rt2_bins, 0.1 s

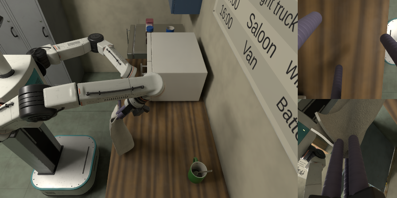R 598 -182 1162, -62 0 -79, 79 0 -62, 12. L 622 19 930, 2 -53 -85, -97 -22 12, 110. Camera 725 -676 1842, 1 66 -75, 100 -1 0

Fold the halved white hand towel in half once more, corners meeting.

0 128 128 128 128 128 128 240 128 128 128 128 128 128 13
